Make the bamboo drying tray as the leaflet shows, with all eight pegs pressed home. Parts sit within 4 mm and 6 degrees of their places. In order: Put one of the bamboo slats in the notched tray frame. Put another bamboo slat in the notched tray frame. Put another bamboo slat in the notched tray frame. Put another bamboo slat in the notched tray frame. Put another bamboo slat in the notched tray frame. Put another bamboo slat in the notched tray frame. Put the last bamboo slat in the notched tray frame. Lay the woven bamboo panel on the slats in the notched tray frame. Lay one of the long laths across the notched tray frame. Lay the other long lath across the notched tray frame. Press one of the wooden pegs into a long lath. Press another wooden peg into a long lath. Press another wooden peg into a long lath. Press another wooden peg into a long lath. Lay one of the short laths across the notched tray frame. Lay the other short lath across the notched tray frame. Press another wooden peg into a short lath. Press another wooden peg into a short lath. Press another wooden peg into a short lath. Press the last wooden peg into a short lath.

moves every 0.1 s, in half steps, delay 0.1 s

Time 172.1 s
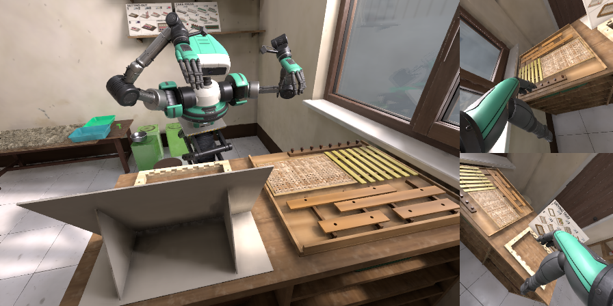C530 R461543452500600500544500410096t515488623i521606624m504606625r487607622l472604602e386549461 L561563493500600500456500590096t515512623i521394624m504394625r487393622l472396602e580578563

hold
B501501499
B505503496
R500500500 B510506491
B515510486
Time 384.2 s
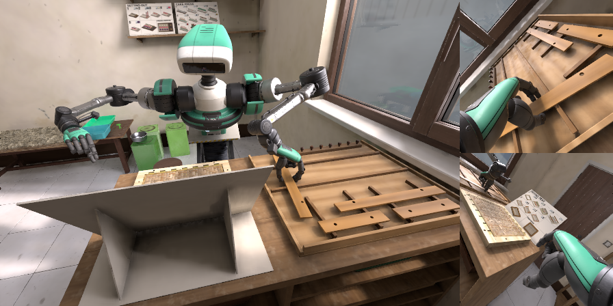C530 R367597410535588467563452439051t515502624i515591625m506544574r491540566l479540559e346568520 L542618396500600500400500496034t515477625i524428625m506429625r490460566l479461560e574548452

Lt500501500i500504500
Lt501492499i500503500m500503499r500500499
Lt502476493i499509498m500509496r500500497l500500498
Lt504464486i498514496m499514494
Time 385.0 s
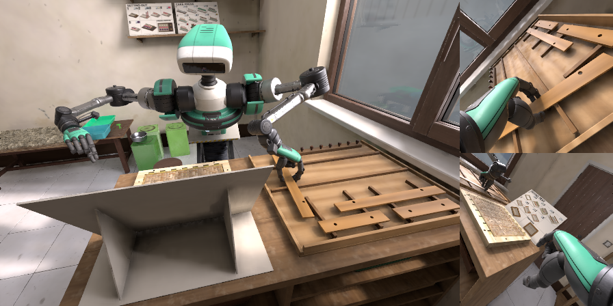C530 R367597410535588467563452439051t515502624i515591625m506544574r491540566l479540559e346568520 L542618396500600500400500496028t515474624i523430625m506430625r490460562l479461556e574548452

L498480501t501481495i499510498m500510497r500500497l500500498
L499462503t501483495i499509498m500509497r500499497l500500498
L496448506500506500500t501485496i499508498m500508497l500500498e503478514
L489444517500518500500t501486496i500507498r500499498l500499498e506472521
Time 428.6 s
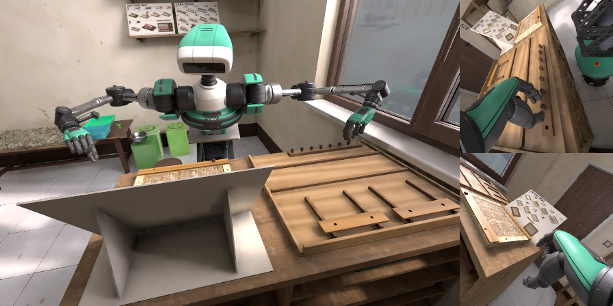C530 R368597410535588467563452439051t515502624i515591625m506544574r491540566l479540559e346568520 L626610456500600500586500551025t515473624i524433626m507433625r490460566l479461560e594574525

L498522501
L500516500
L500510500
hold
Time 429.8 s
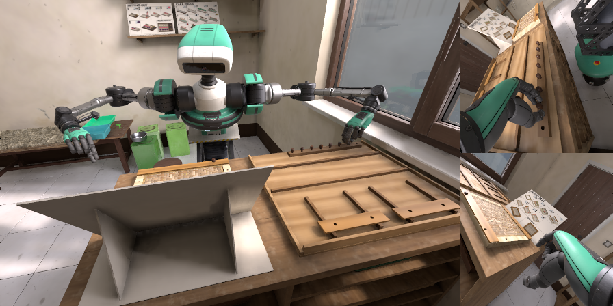C530 R368597410535588467563452439051t515502624i515591625m506544574r491540566l479540559e346568520 L626614456500600500586500551016t515469624i524439625m507437625r490460566l479461560e594574526

Lt500496500i500505500m500505500
Lt500496500i500504500m500505500
Lt499500500i500505500m500505500
Lt500497499i500501499m499501499
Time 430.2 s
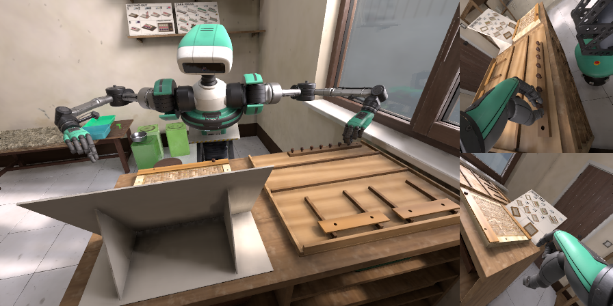C530 R367597410535588467563452439051t515502624i515591625m506544574r491540566l479540559e346568520 L626614456500600500586500551009t515466625i524443626m507442626r490460566l479461560e594574526

Lt500492498i499502499m499502499r500500499l500500498
Lt501487496i499503499m499503498r500500497l501500497
Li499504498
Li499506498m500506497r500500497l501499497
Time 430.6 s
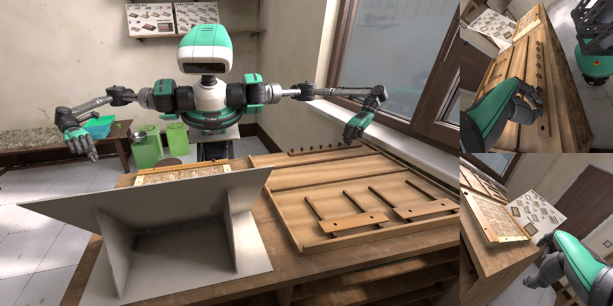C530 R368597410535588467563452439051t515502624i515591625m506544574r491540566l479540559e346568520 L626614456500600500586500551006t515464624i524443626m506442625r490460564l479461558e594574526

Li499507498m500507497r500500497
Ll500500498
L500494500r500500497l500500498
L500488500
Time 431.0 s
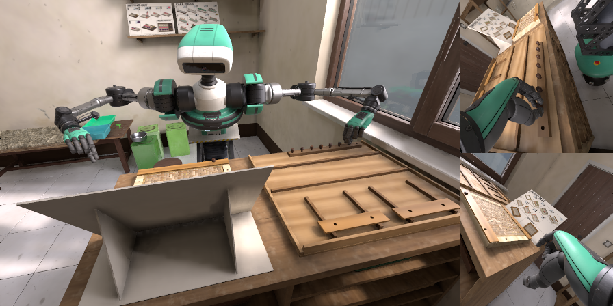C530 R367597410535588467563452439051t515502624i515591625m506544574r491540566l479540559e346568520 L626614456500600500586500551005t515464624i524445625m506443625r490460561l479460555e594574526

L500480500i498505498r500499497l500499498
L500472500
L500462500e503504492
L494458496r499499498l500499498
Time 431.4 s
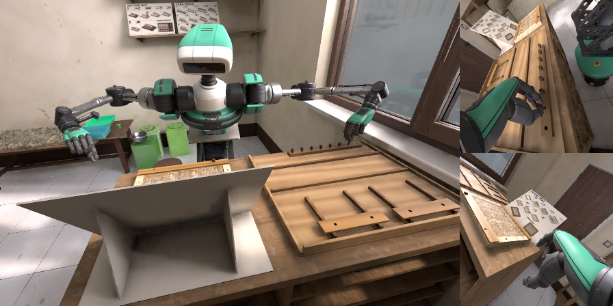C530 R368597410535588466563452439051t515502624i515591625m506544574r491540566l479540559e346568520 L626609456500600500586500551006t515464624i523444625m506443625r490459558l479459553e594574525

L469460482500502500500
L441466465500504500500
L419480452500506500500
L410494445500506500500
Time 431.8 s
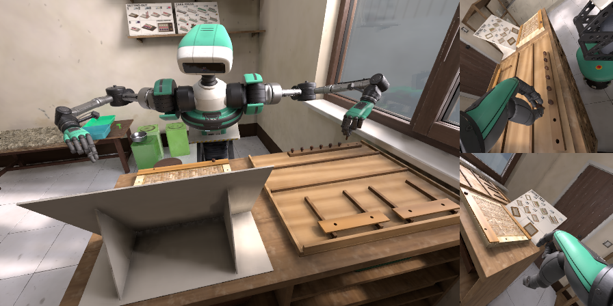C530 R368597410535588466563452439051t515502624i515591625m506544574r491540566l479540559e346568520 L617602451500600500587500549006t515464624i523444625m506443625r490458556l478458551e594574524

L406500442499506503500
L406502440499508503500
L405500443499508503500e509498475
L405500443499506503500e508498471
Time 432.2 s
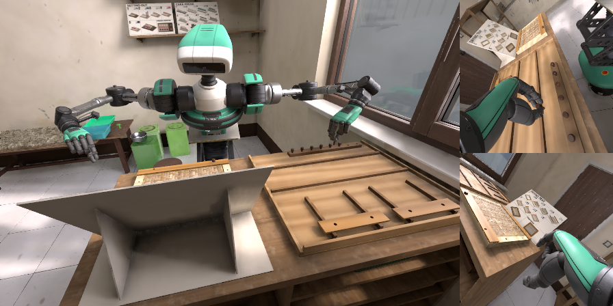C530 R368597410535588467563452439051t515502624i515591625m506544574r491540566l479540559e346568520 L598602439500600500590500545006t515464624i523444625m506443625r490458556l478458551e595573523

L405498443499506503500e508494465
L406500442499506503500
L406500440498506501500
L406500440498506501500
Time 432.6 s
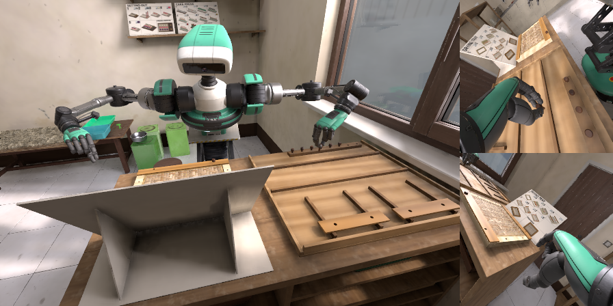C530 R367597410535588467563452439051t515502624i515591625m506544574r491540566l479540559e346568520 L578601427499600500591501541005t515464624i523444625m506443625r490458556l478458551e597572515

L404500441499508503500
L406498440499508503500
L406498440499506503500
L406498440496506501500t499490497r500499500
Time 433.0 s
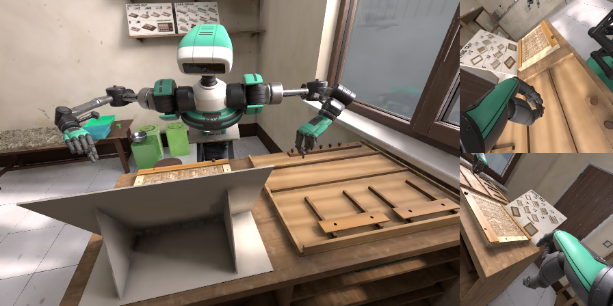C530 R368597410535588466563452439051t515502624i515591625m506544574r491540566l479540559e346568520 L558601414498600500593501536005t516464624i523445625m506443625r490458556l478458551e598568502

L404498441496506501500e491476422
L405500443499506503500
L406498442499506503500
L406502440498506501500
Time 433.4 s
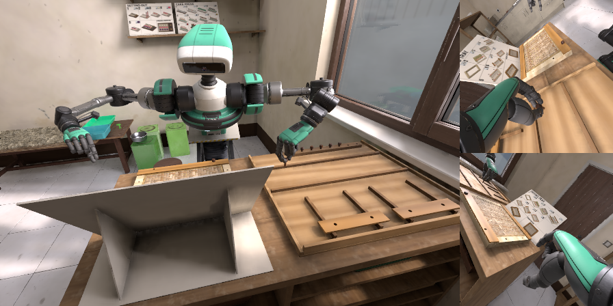C530 R367597410535588466563452439051t515502624i515591625m506544574r491540566l479540559e346568520 L538601402497600500595502531006t515464624i523445625m506443625r490457556l478458551e596564485

L406500440498506501500
L406500440498506501500e456480414
L406500440496506501500e451484418
L406500440496506501500e443486419
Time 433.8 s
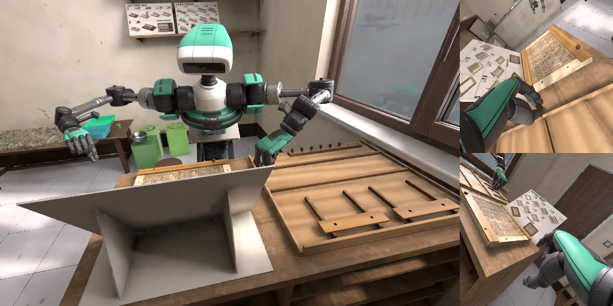C530 R368597410535588467563452439051t515502624i515591625m506544574r491540566l479540559e346568520 L518601390497600500596503526006t515464624i523445625m506443625r490457556l478458551e588560466

L407502438499506503500e435492420
L407498438499506503500e427492423
L411502442498506501500e426498432
L417502447496506501500e428500442
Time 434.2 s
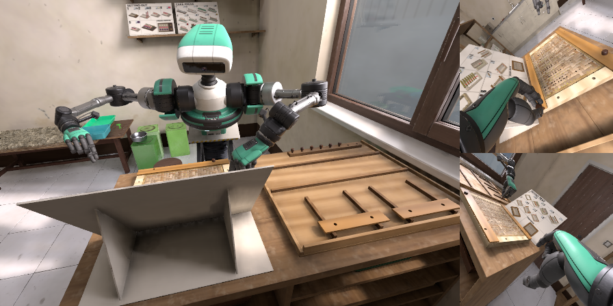C530 R368597410535588467563452439051t515502624i515591625m506544574r491540566l479540559e346567520 L498602377496600501598504522006t515464624i523445625m506443625r490457556l478458551e574558449

L434510457496506501500
L452522470
L474528484
L491524495
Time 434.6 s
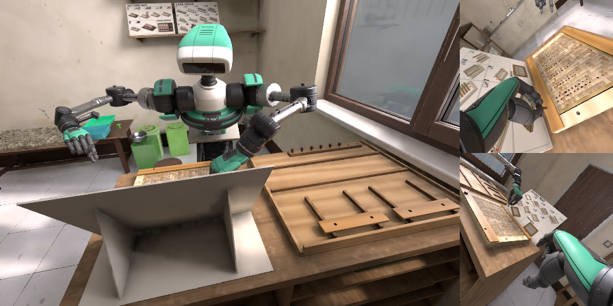C530 R367597410535588467563452439051t515502624i515591625m506544574r491540566l479540559e346568520 L485605369495600500598505518006t515464624i523445625m506443625r490457556l478458551e561559439

L502514499
L502504499
hold
hold
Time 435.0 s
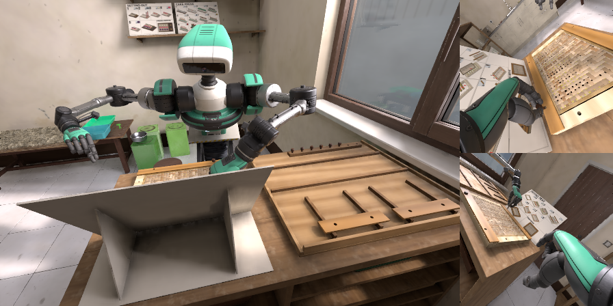C530 R368597410535588467563452439051t515502624i515591625m506544574r491540566l479540559e346568520 L485607369495600499598505519006t515464624i523445625m506443625r490457556l478458551e561561438

hold
L496502501499500498500
L492504501499500496500
L492502501499500496500
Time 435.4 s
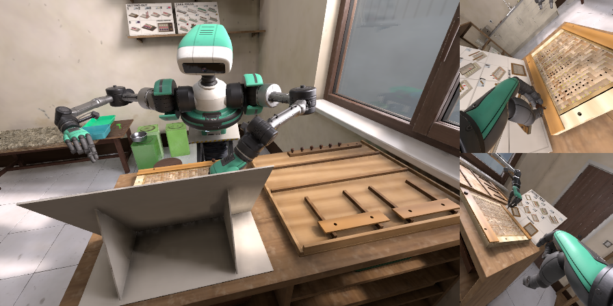C530 R368597410535588467563452439051t515502624i515591625m506544574r491540566l479540559e346568520 L485608369496600499598504519006t515464624i523445625m506443625r490457556l478458551e560561438

hold
L500500500
hold
hold
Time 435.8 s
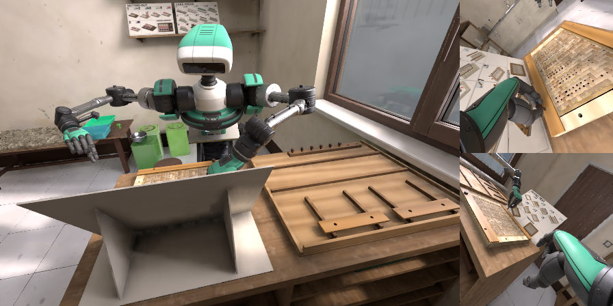C530 R367597410535588467563452439051t515502624i515591625m506544574r491540566l479540559e346568520 L484608369497600498598503519006t515464624i523445625m506443625r490457556l478458551e560560438

hold
hold
L503500501
L503502503
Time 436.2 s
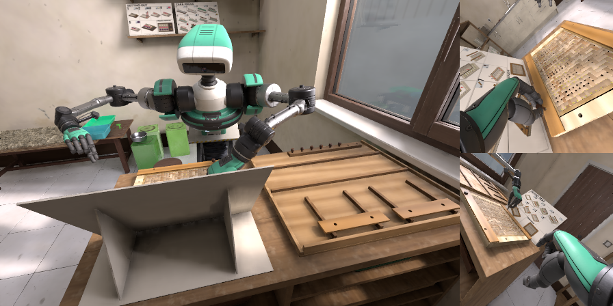C530 R367597410535588467563452439051t515502624i515591625m506544574r491540566l479540559e346568520 L484608369497600498598503519006t515464624i523445625m506443625r490457556l478458551e560560438

L501504502
L500506500
L500506500
L500506500
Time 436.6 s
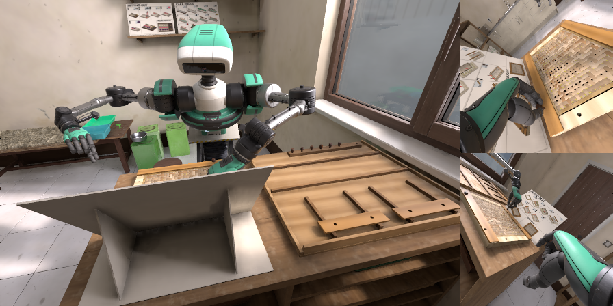C530 R367597410535588467563452439051t515502624i515591625m506544574r491540566l479540559e346568520 L484609369497600498598503519006t515464624i523445625m506443625r490457556l478458551e560561438

hold
hold
hold
L501504502
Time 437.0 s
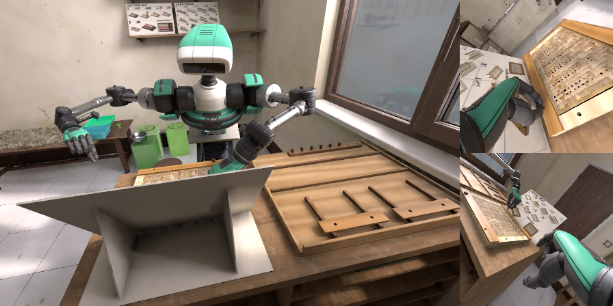C530 R367597410535588467563452439051t515502624i515591625m506544574r491540566l479540559e346568520 L484610369497600498598503519006t515464624i523445625m506443625r490457556l478458551e560561438

L501508504
L501510502
L500510500
hold
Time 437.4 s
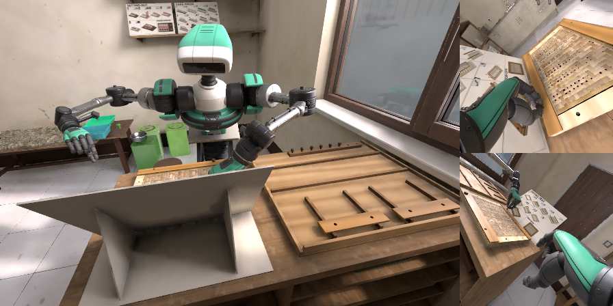C530 R367597410535588466563452439051t515502624i515591625m506544574r491540566l479540559e346568520 L484611369497600498598503519005t515464624i523445625m506443625r490457556l478458551e560562438

hold
hold
L501504502
Lt500492498i500503499m500505498
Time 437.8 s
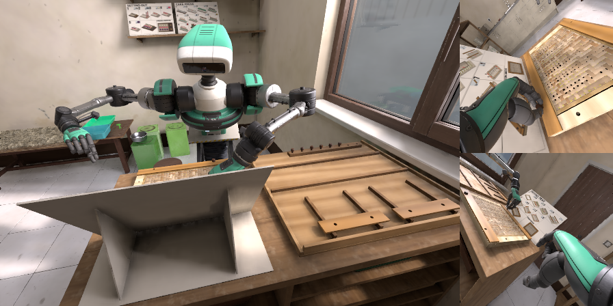C530 R367597410535588467563452439051t515502624i515591625m506544574r491540566l479540559e346568520 L484612369497600498598503519005t515464624i523445625m506443625r490457556l478458551e560562438

Lt500497499i500501499m500502499
Lt500501500i500499500m500499500
Lt500501500i500498500m500499500
Lt500502500i500498500m500498500
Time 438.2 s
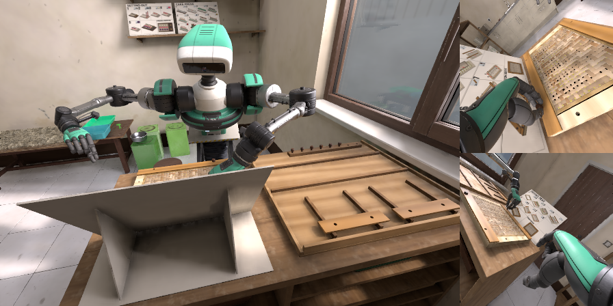C530 R367597410535588467563452439051t515502624i515591625m506544574r491540566l479540559e346568520 L484612369497600498598503519008t515466624i524444625m506442625r490457556l478458551e560562438

Lt500502500i500497500m500497500
Lt500505500i500492500m500494500r500501501l500501501
Lt500505500i500492500m500493500r500503503
Lr500502506l501502505
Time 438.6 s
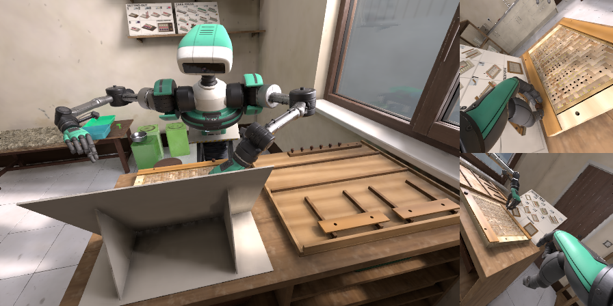C530 R367597410535588467563452439051t515502624i515591625m506544574r491540566l479540559e346568520 L484612369497600498598503519017t514469624i524438625m506437625r490458557l478459551e560562438

Lm500498500l501501504
L500498500r500500503l501502504
L500494500r500500502l500501504
L500486500502500499500i500499500r500500502
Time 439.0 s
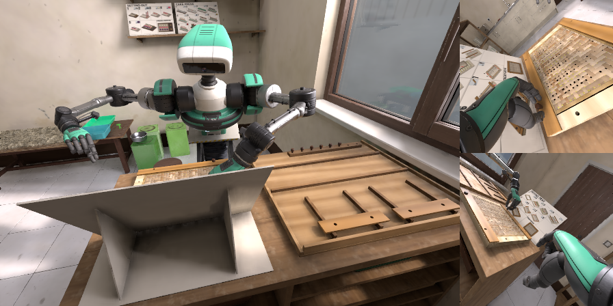C530 R367597410535588467563452439051t515502624i515591625m506544574r491540566l479540559e346568520 L484612369497600498598503519023t514472624i524435625m506434625r490460562l479461556e560562438

L504476499503500497500r500500502e493482498
L507470497502500495500r500500502e491474499
L519478495r500500502e498484501
L529492491
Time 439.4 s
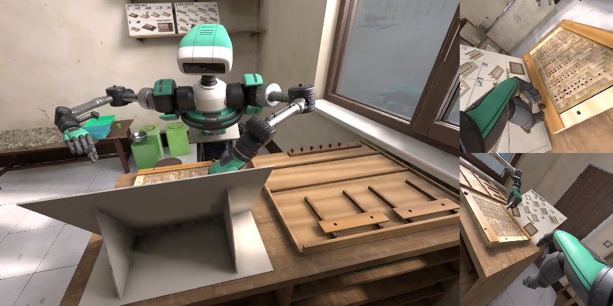C530 R367597410535588466563452439051t515502624i515591625m506544574r491540566l479540559e346568520 L486607369500600500598500519024t514472624i524434625m506434625r490460565l478461559e559559438

L523514493
L510526498
L501526502
L500522500i500499501
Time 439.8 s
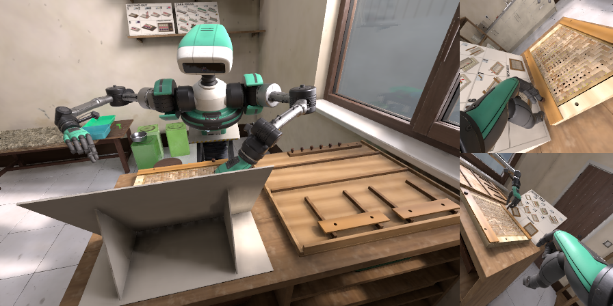C530 R368597410535588467563452439051t515502624i515591625m506544574r491540566l479540559e346568520 L489609368499600500598501519023t514472624i524434624m506434625r490460566l478461559e560560438

L502524499
L502524499
hold
hold
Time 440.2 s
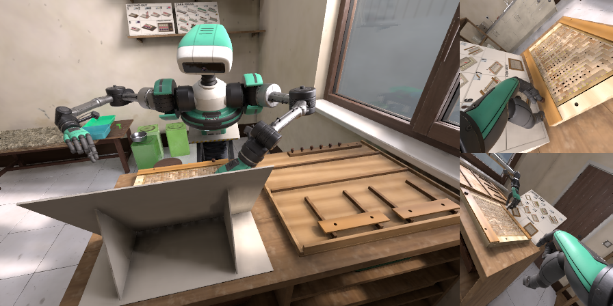C530 R367597410535588466563452439051t515502624i515591625m506544574r491540566l479540559e346568520 L489611368499600500598501519023t514472624i523435625m506434625r490460566l478461559e560562438

hold
L503502501i501498501
L505490502
L509476505
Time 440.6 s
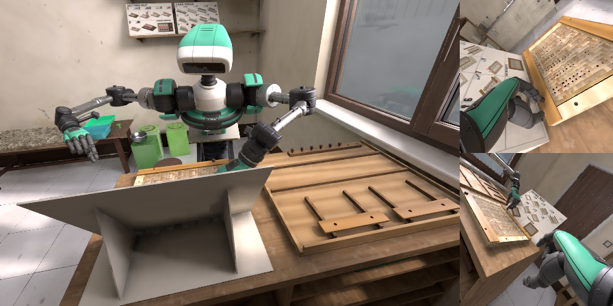C530 R367597410535588467563452439051t515502624i515591625m506544574r491540566l479540559e346568520 L489611368499600500598501519024t514472624i524433626m506434625r490460566l478461559e561562438

L515462511
L541466529499498498500i499501500e542482531
L570478548500496500500e566482549
L590490559500496500500
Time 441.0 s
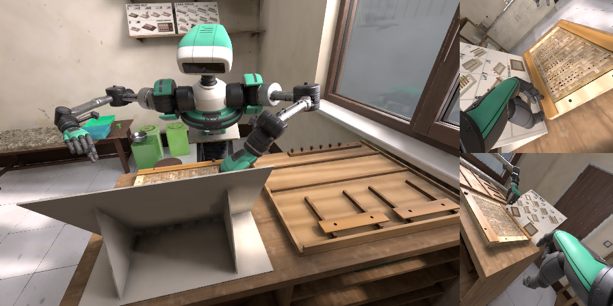C530 R367597410535588467563452439051t515502624i515591625m506544574r491540566l479540559e346568520 L495605372500600499598500520024t514472624i524433626m506434625r490460566l478461559e565559441

L596496564500494500500
L596500564502494499500
L594500564503496501500
L595500566503496501500e560512588
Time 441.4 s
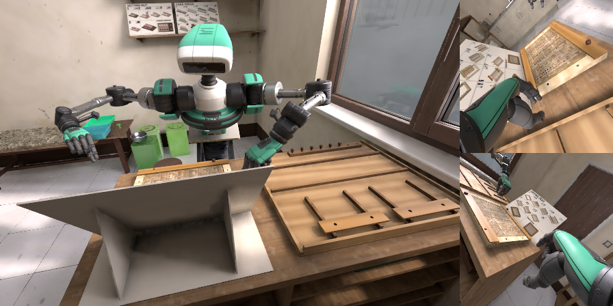C530 R368597410535588467563452439051t515502624i515591625m506544574r491540566l479540559e346568520 L515604385500600499597500524024t514472624i523434626m506434625r490460566l478461559e582559457

L595500568502494499500e553512593
L595500568502494499500e543512593
L595500566502496499500e536516591
L595500566502496499500e527518590
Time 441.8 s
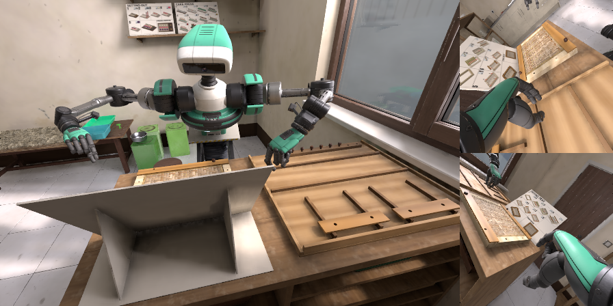C530 R368596410535588466563452439051t515502624i515591625m506544574r491540566l479540559e346568520 L535604399500600499596500528024t514472624i523434626m506434625r490460566l478461559e593562476

L595506566502496499500
L598496563502496499500
L597498567502494499500
L596498565502494499500
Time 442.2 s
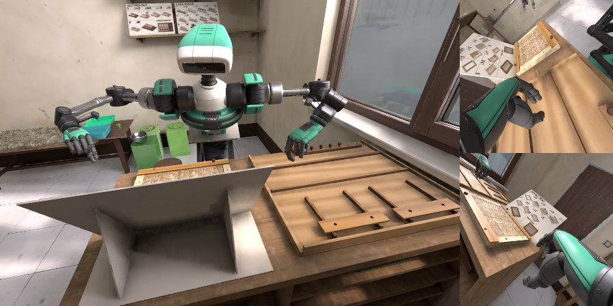C530 R368597410535588467563452439051t515502624i515591625m506544574r491540566l479540559e346568520 L555604413500600499595500531024t514472624i523434626m506434625r490460566l478461559e598567495

L596500564502496499500
L596500564502496499500e494520567
L596500564502494499500e493520559
L596500564502494499500e493520552
